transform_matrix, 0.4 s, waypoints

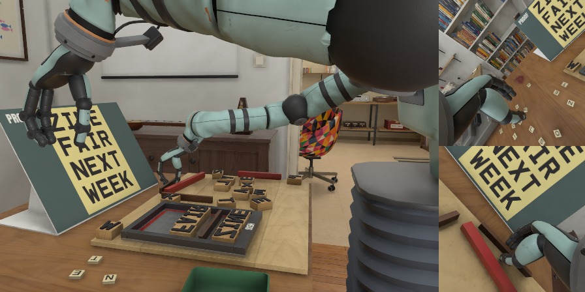R 689 -187 31, 0 0 -100, 100 7 0, 19, tips 13 23 105, 18 54 105, 3 55 105. L 569 375 252, 0 0 -100, -100 0 0, 34, tips 12 -16 105, 18 -63 105, 3 -63 105. Base. Camera 261 720 313, 28 -94 -17, -96 -29 0
right matrix: -0.066 0.998 0.002 0.689 0.998 0.066 -0.003 -0.187 -0.003 0.002 -1.000 0.031; gripper: 0.019; thumb: 0.013 0.023 0.105; index: 0.018 0.054 0.105; middle: 0.003 0.055 0.105
left matrix: 0.001 -1.000 -0.003 0.569 -1.000 -0.001 -0.002 0.375 0.002 0.003 -1.000 0.252; gripper: 0.034; thumb: 0.012 -0.016 0.105; index: 0.018 -0.063 0.105; middle: 0.003 -0.063 0.105
base: 0.000 0.000 0.000

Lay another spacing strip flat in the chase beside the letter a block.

right matrix: -0.065 0.998 0.002 0.688 0.998 0.065 -0.003 -0.187 -0.003 0.002 -1.000 0.030; gripper: 0.008; thumb: 0.013 0.029 0.105; index: 0.018 0.050 0.105; middle: 0.003 0.050 0.105
left gripper: 0.035
